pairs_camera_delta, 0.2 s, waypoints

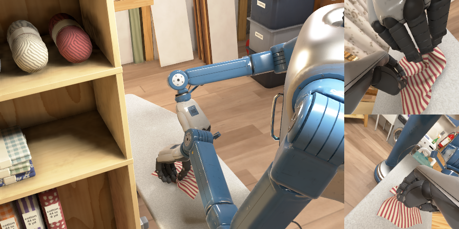R 103 119 1770, -1 80 60, 53 51 -68, 0, tips 21 59 175, 30 76 178, 6 72 175, -17 97 172, -39 73 155. L 21 242 1709, 4 83 55, 73 35 -58, 0, tips 24 -56 173, 29 -86 176, 6 -68 177, -18 -77 173, -39 -80 155. Camera 2028, -5 -84 -54

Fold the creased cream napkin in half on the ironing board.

R: position x=+0 y=+0 z=+0 thumb thumb_x=+2 thumb_y=+11 thumb_z=-4 index index_x=-1 index_y=-11 index_z=-4 middle middle_x=+0 middle_y=+1 middle_z=+0 ring ring_x=+0 ring_y=+0 ring_z=+0 little little_x=+0 little_y=+0 little_z=+0 | L: position x=+0 y=+2 z=+1 rotation rx=-0.1 ry=+0.0 rz=-0.1 grip=+1 thumb thumb_x=-1 thumb_y=-6 thumb_z=-2 index index_x=+0 index_y=+3 index_z=+0 middle middle_x=+0 middle_y=+3 middle_z=-2 ring ring_x=+0 ring_y=+3 ring_z=+0 little little_x=+0 little_y=+3 little_z=+0
